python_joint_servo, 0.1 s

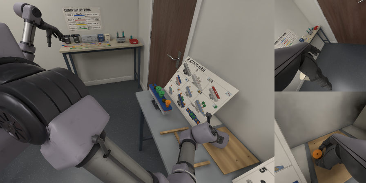R joints -9 44 82 -1 -44 129, 466 -657 30, 68 5 -73, -4 -99 -11, 9, tips 14 30 124, 22 64 125, 5 44 73, -11 40 65, -27 38 58. L joints 48 28 98 29 -108 4, 592 425 346, 0 0 -100, -100 0 0, 96, tips 15 12 123, 26 -105 124, 5 -106 125, -16 -106 122, -40 -102 103. Torso joints 516. Base. Camera -51 -409 623, 74 27 -62, 35 -94 1
right.servo_j([-0.157, 0.775, 1.423, -0.009, -0.765, 2.248])
right.gripper.move(0.009)
right.move_thumb(0.014, 0.030, 0.124)
right.move_index(0.022, 0.064, 0.125)
right.move_middle(0.005, 0.044, 0.073)
right.move_ring(-0.011, 0.040, 0.065)
right.move_little(-0.027, 0.038, 0.058)
left.servo_j([0.845, 0.487, 1.711, 0.505, -1.893, 0.069])
left.gripper.move(0.096)
left.move_thumb(0.015, 0.012, 0.123)
left.move_index(0.026, -0.105, 0.124)
left.move_middle(0.005, -0.106, 0.125)
left.move_ring(-0.016, -0.106, 0.122)
left.move_little(-0.040, -0.102, 0.103)
torso.move(0.516)
base.move(0.000, 0.000, 0.000)

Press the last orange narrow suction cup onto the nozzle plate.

right.gripper.move(0.000)
right.move_thumb(0.018, 0.052, 0.116)
right.move_index(0.020, 0.043, 0.116)
right.move_middle(0.005, 0.044, 0.070)
right.move_ring(-0.011, 0.040, 0.062)
right.move_little(-0.027, 0.038, 0.056)
